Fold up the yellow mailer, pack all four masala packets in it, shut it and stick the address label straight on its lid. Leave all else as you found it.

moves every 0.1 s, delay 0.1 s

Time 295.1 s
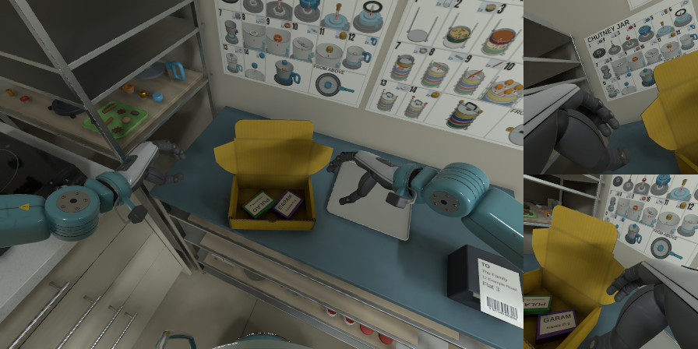C552 R546616336448585509485481597066t515506624i521587625m504587625e619584251 L453610343549576544502549413030t515476624i521431625m504431625e375554267 E500552

R523492502497513513500 L500501506490495486500
R522492502497513513500 L500501506491496486500
R520492503497512513500 L502501507491496485500
R512494509497512513500 L506501511490495485500
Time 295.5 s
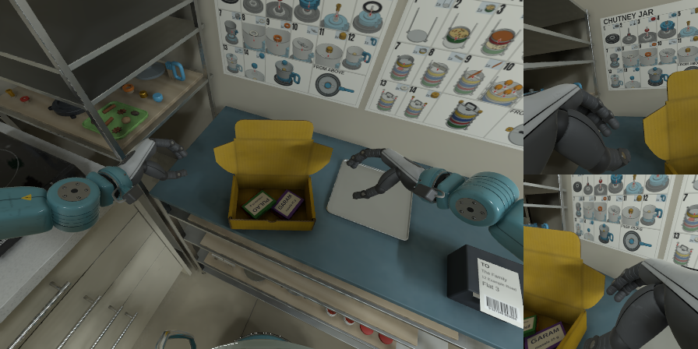C552 R555612337435574516507485599066t515506624i521587625m504587625e623581244 L454610345562569537517534407030t515476624i521431625m504431625e376554268 E500552

R504497517497512513500 L510500516490495485500
R496498524497513514500 L512500519491495486500
R491498528497513514500 L512500519491496486500e510513510
R489499529497513513500 L512501518490496485500e510516508
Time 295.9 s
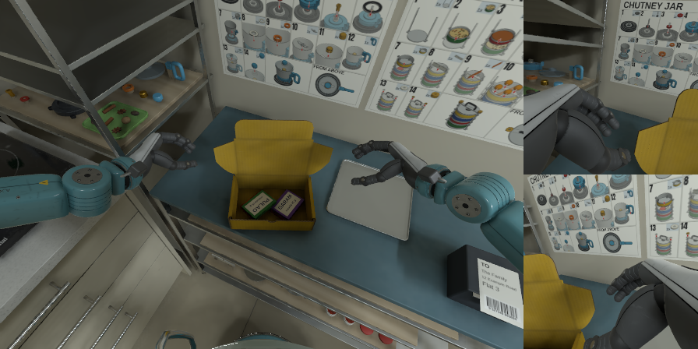C552 R556610345424560526527493596066t515506624i521587625m504587625e618588243 L459610352574559532529515406030t515476624i521431625m504431625e379556272 E500552

R490499526498512512500 L511501517491495486500e510514508
R494499516499507507500 L507500511495497492500e507508506
R498499506 L503500504498499497500
R500500500500501500500
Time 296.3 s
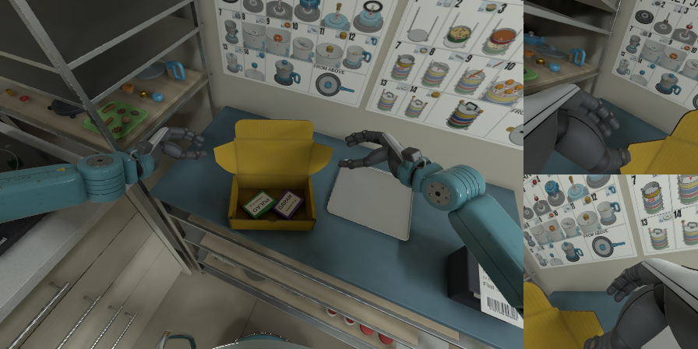C552 R553609354421551534540500592066t515506624i521587625m504587625e606597248 L463609357581550530535500406030t515476624i521431625m504431625e382561275 E500552

hold
hold
hold
Le500509494
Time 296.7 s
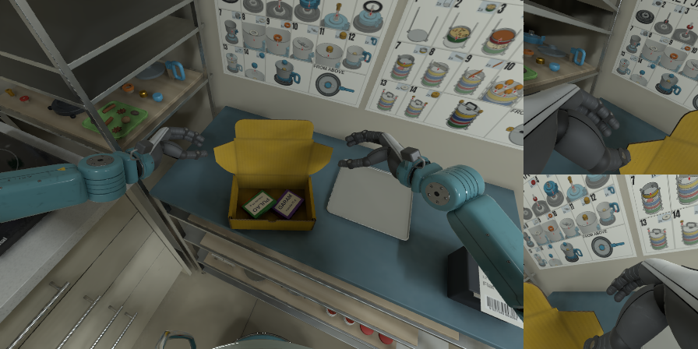C552 R553609354421551535540500592066t515506624i521587625m504587625e606598248 L463609357581550530535500406030t515476624i521431625m504431625e383561275 E500552

Le501517490
Le502520488
Le503521488
Le504521488
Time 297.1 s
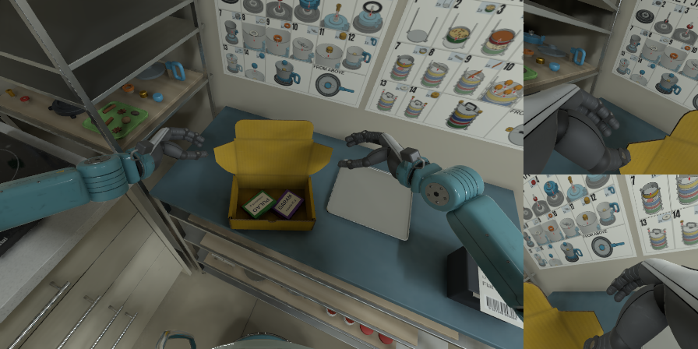C552 R553609354421551535540500592066t515506624i521587625m504587625e606598248 L463610357581550530535500406030t515476624i521431625m504431625e383567272 E500552

Le505522488
Le506522488
Le508523488
Le510523487
